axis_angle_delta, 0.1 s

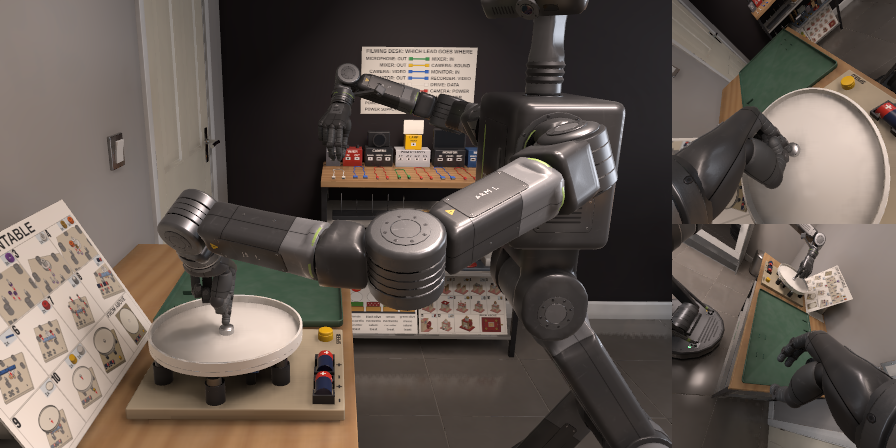R 357 -507 264, 0 0 -100, 32 95 0, 36, tips 15 21 124, 24 72 125, 6 72 125, -10 40 66, -21 39 60. L 543 191 106, -1 0 -100, -1 100 0, 0, tips 21 -45 80, 17 -48 125, 6 -43 74, -10 -40 67, -22 -39 59. Base. Camera 356 1051 524, 1 -96 -28, -100 -1 1

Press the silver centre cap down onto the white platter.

right position: 0.0 0.0 0.0; thumb: 0.0 0.0 0.0; index: 0.0 0.0 0.0; middle: 0.0 0.0 0.0; ring: 0.0 0.1 0.0; little: 0.0 0.0 -0.1
left position: 0.0 0.0 -0.4; rotation: 0.12 -0.99 0.10 0.1; thumb: 0.0 0.0 0.0; index: 0.0 -0.1 0.0; middle: 0.0 0.0 0.0; ring: 0.0 0.1 0.0; little: 0.0 0.1 0.0
base: 0.0 0.0 0.0
